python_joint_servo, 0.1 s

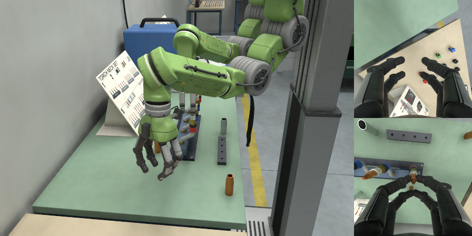R joints -51 -7 42 79 118 150 73, 334 112 185, 0 0 -100, -10 99 0, 5, tips 18 -9 146, 18 12 146, -18 5 145, -18 -5 145. L joints 44 -17 59 70 127 138 53, 371 485 201, 4 7 -100, -86 50 0, 34, tips 18 25 147, 18 -25 146, -18 -25 146, -18 25 146. Torso joints 845. Base. Camera 230 1089 652, 13 -88 -45, -99 -13 -3
right.servo_j([-0.885, -0.129, 0.741, 1.372, 2.060, 2.622, 1.270])
right.gripper.move(0.005)
right.move_thumb(0.018, -0.009, 0.146)
right.move_index(0.018, 0.012, 0.146)
right.move_middle(-0.018, 0.005, 0.145)
right.move_ring(-0.018, -0.005, 0.145)
left.servo_j([0.771, -0.294, 1.033, 1.222, 2.211, 2.401, 0.926])
left.gripper.move(0.034)
left.move_thumb(0.018, 0.025, 0.147)
left.move_index(0.018, -0.025, 0.146)
left.move_middle(-0.018, -0.025, 0.146)
left.move_ring(-0.018, 0.025, 0.146)
torso.move(0.845)
base.move(0.000, 0.000, 0.000)

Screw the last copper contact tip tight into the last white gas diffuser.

right.servo_j([-0.882, -0.114, 0.701, 1.410, 2.030, 2.657, 1.464])
right.gripper.move(0.000)
right.move_thumb(0.019, 0.009, 0.137)
right.move_index(0.018, -0.010, 0.134)
right.move_middle(-0.018, -0.016, 0.133)
right.move_ring(-0.018, 0.015, 0.133)
left.servo_j([0.772, -0.292, 1.031, 1.220, 2.213, 2.400, 0.926])
left.move_middle(-0.018, -0.024, 0.146)
left.move_ring(-0.018, 0.024, 0.146)
